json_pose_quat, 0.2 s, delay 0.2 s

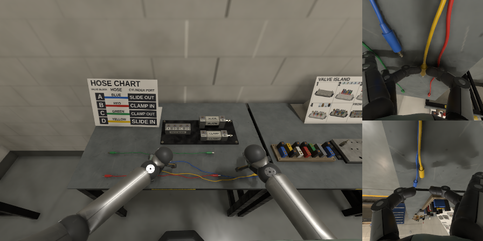R 433 -395 52, 9 -44 -89, 98 21 0, 25, tips 0 -22 129, 23 101 131, 0 20 130, -23 102 129. L 469 144 4, 14 36 -92, -99 10 -11, 7, tips 0 15 129, 23 -97 134, 0 -10 131, -23 -83 143. Base. Camera 131 -3 784, 66 -2 -75, -3 -100 0
{"right": {"position": [0.433, -0.395, 0.052], "rotation": [0.181, 0.611, 0.757, -0.148], "gripper": 0.025, "thumb": [0.000, -0.022, 0.129], "index": [0.023, 0.101, 0.131], "middle": [0.000, 0.020, 0.130], "ring": [-0.023, 0.102, 0.129]}, "left": {"position": [0.469, 0.144, 0.004], "rotation": [0.178, -0.665, 0.720, 0.086], "gripper": 0.007, "thumb": [0.000, 0.015, 0.129], "index": [0.023, -0.097, 0.134], "middle": [0.000, -0.010, 0.131], "ring": [-0.023, -0.083, 0.143]}, "base": [0.000, 0.000, 0.000]}

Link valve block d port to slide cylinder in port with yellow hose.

{"right": {"index": [0.023, 0.104, 0.128], "middle": [0.000, 0.021, 0.130]}, "left": {"position": [0.468, 0.144, 0.006], "rotation": [0.176, -0.665, 0.721, 0.091], "gripper": 0.000, "thumb": [0.000, 0.012, 0.127], "index": [0.023, -0.091, 0.138], "middle": [0.000, -0.004, 0.128], "ring": [-0.023, -0.082, 0.143]}}
